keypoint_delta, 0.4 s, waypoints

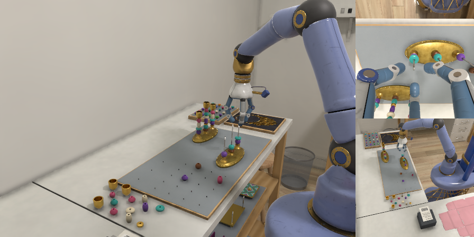R 236 368 1034, 0 100 -1, -89 0 -46, 38, tips 0 -27 146, 23 13 147, -23 13 147. Base. Camera 1330, 0 33 94, 100 0 0

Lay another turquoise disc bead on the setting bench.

R500568501504501503496501499t500501500i499500500m501500500 B500500500
